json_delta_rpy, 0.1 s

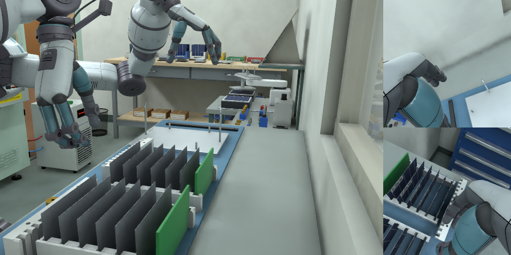R 630 -328 163, 26 35 -90, -14 -91 -40, 38, tips 22 29 153, 30 87 155, 6 87 154. L 793 161 263, 0 0 -100, -100 0 0, 119, tips 21 14 152, 30 -130 154, 6 -130 154. Base. Camera 885 -949 351, -8 96 -27, 100 9 2

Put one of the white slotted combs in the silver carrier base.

{"right": {"position": {"x": 2.4, "y": 2.0, "z": -6.0}, "rotation": {"roll": 0.8, "pitch": 2.0, "yaw": -7.3}}}
